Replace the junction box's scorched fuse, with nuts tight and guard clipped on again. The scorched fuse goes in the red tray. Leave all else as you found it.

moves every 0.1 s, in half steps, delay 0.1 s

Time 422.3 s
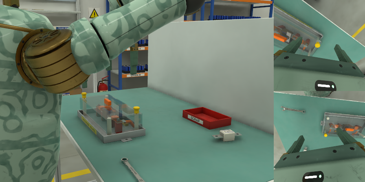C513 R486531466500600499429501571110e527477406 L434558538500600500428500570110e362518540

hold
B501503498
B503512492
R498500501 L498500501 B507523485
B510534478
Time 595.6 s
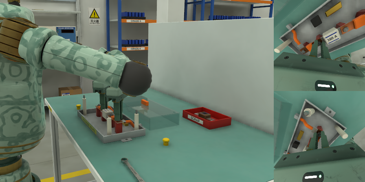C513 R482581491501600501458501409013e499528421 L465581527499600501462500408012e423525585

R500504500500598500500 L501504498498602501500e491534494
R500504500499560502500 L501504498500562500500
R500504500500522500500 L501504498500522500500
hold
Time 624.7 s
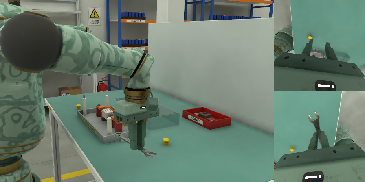C513 R500571414501600501423501436014e459503356 L431556589500600500589500546042e362496611

R458452582497436503500
R451478599497442503500
R448492606499450504500
R447498608499452504500
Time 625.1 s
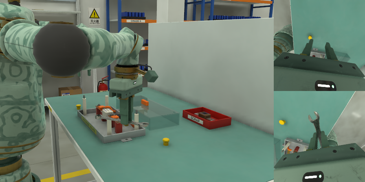C513 R491562432499600499460499408014e469506362 L431556589500600500589500546042e362495611

R449500609499452504500
R449500609500452506500
R449498609500452506500
R447496608501452504500
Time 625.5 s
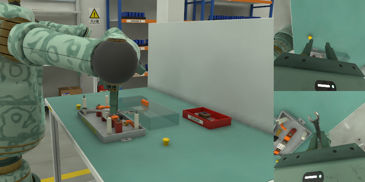C513 R479562460496600497501497400014e493514391 L431556589500600500589500546042e363495611

R448500604501454504500
R454512589500460506500
R462524573503468505500
R475538547503480503500
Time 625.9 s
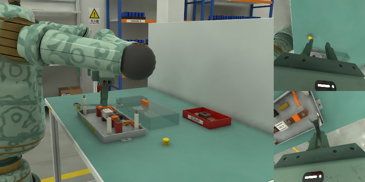C513 R470564478494600494530496405014e500517413 L431556590500600500589500546042e363495611

R487550526501490502500
R494548509
R496540501502500501500
R499526498
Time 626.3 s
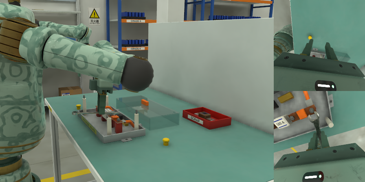C513 R467575484493600495537498407014e499527421 L431556589500600500589500546042e362495611

R501514498
hold
hold
hold
R497508497500498500500
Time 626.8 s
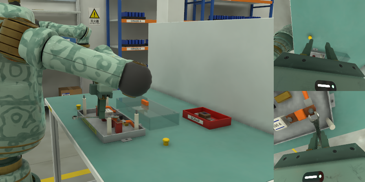C513 R467577483493600495537498407014e498529420 L431556589500600500589500546042e362495611

R495518495
R497520495
R501516498
R502510501
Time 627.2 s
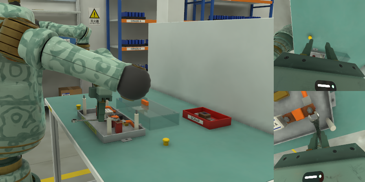C513 R467580483493600495537498407014e497531419 L431556589500600500589500546042e362495611

R503502503
R507500506
R510500509
R515502512
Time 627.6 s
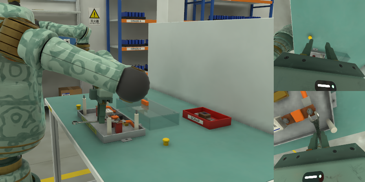C513 R467581483493600495538498407014e497532420 L430556589500600500589500546042e362495611

R515502512500502500500
R505500512500516500500
R496498514500530500500
R496498515500534500500
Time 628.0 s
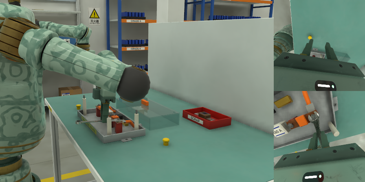C513 R469581486493600496530498405014e497532422 L431556589500600500589500546042e362495611

R497498518500538500500
R499498518501538498500
R499500520501538498500
R501500521501540498500
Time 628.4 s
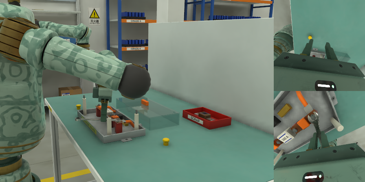C513 R468581489492600497509498400014e498531424 L431556589500600500589500546042e362495611

R503498521502540499500
R505498522502540499500
R505498520502534499500e500504508
R504498509502510499500
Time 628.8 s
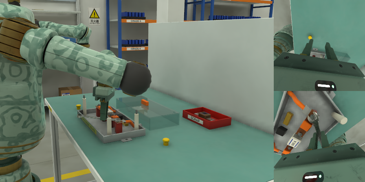C513 R468581493492600499482497402014e498529427 L431556589500600500589500546042e362495611

R501498498502488499500
R501498496502486499500
hold
R502498501500498500500
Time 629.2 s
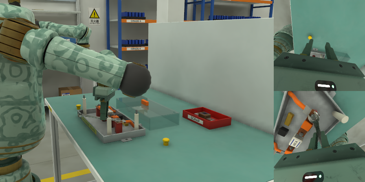C513 R468581493492600500483498401014e498531426 L431556589500600500589500546042e362496611

hold
R502498501
hold
hold
R499496498501494498500
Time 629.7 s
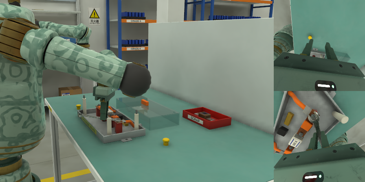C513 R468581493491600499483498402014e498530426 L431556589500600500589500546042e362496611

R493492494501490498500
R487486495
R483478495
R486462496
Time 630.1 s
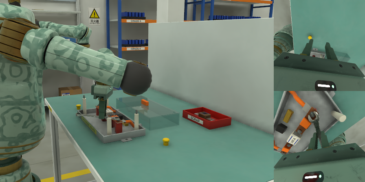C513 R466579492492600499487498401014e498529427 L431556589500600500589500546042e362496611

R493448496
R499438498500504500500
R504438501500516500500
R515458512499546498500
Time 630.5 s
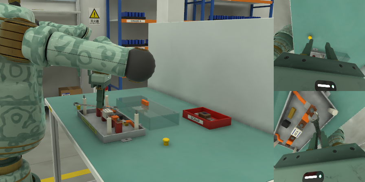C513 R465568492493600500484499401014e501521428 L431556589500600500589500546042e362496611

R525480523497578495500e503468513
R529492530497592495500e502472517
R531498531497596495500e502468517
R532498529499600496500e502468515
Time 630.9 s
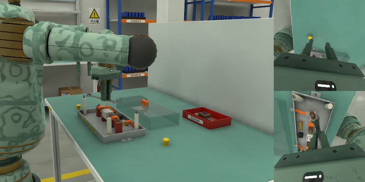C513 R471563497496600501431498427014e502512430 L431556589500600500589500546042e362495611

R532498529501600496500e500470515
R534498529501598496500e500472516
R534498528503598495500e498472516
R532498527505600495500e496474514
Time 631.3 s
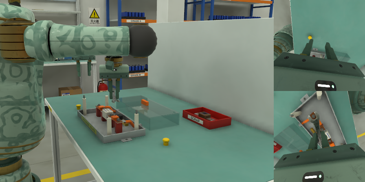C513 R478564504501600502400501496014e502505434 L431556589500600500589500546042e362496611

R532496529505600497500
R532496529507598498500
R532498529509596498500
R530504526508590500500
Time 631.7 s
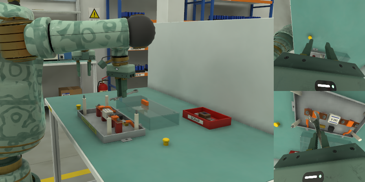C513 R486563511505600504425502566014e501499438 L431556589500600500589500546042e362495611

R526512521506576500500
R515528512504546499500
R505540503502516499500
R501544498
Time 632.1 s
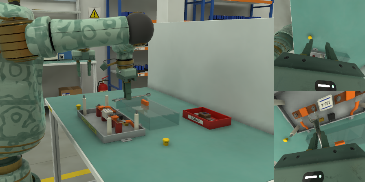C513 R490570515507600504464499593014e500499442 L431556589500600500589500546042e362495611

R501538498
R501526498
R498512499
R498504499
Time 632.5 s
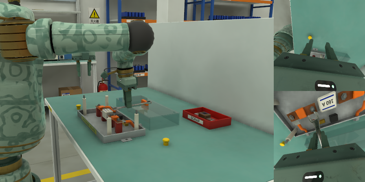C513 R491576514508600504463499593014e501503443 L431556589500600500589500546042e362495611

hold
hold
R499510502500504500500
R497522503502506501500
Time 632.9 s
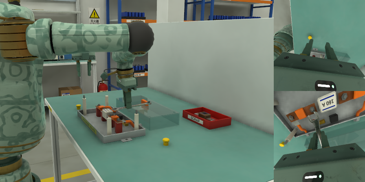C513 R491577515508600504465499593014e500504443 L431556589500600500589500546042e362495611

R497524503
R498518501500502500500
R496508499
R495500497
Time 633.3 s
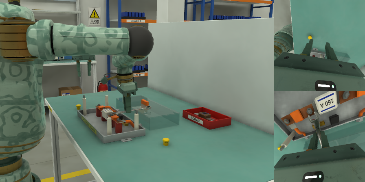C513 R490581515507600504467498594014e500506444 L431556589500600500589500546042e362495611

R489498493
R484498490
R478498488
R482496489
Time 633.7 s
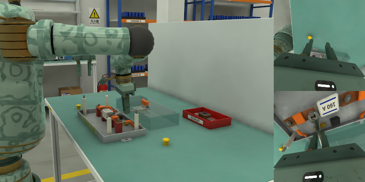C513 R488581514508600504466499594014e500506443 L431556589500600500589500546042e363495611

R490498489499516502500
R498500485499530502500
R496500482501534502500
R496498482499536502500
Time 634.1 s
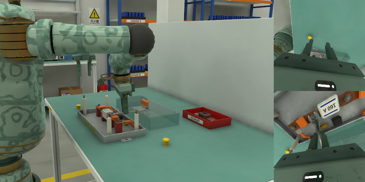C513 R488581511509600504482498598014e501504441 L431556589500600500589500546042e362495611

R494498482499538502500
R494498482499538502500
R492500481499538502500
R493500480499540502500
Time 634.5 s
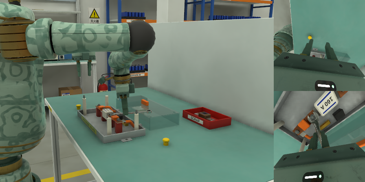C513 R489581508509600502503498600014e501503440 L431556589500600500589500546042e362495611

R491500479499540502500
R490500483499534502500
R491500494499510502500
R495500503499488502500e502514499
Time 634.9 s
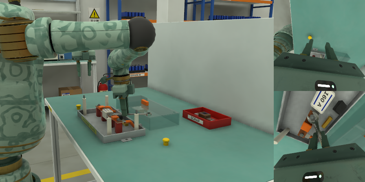C513 R488581505510600500525498597014e501500439 L431556589500600500589500546042e362495611

R495500505499488502500
hold
hold
hold
